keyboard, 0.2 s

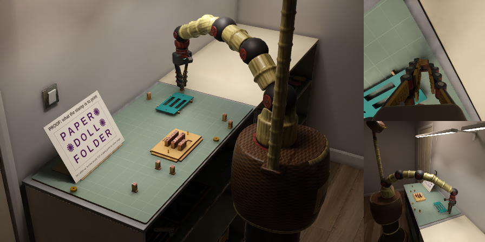R 2 1258 2510, 1 100 -1, 84 0 54, 15. Base. Camera 2228, 0 51 86, 100 0 0

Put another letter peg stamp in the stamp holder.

> a1 r29 s3 q1 x6
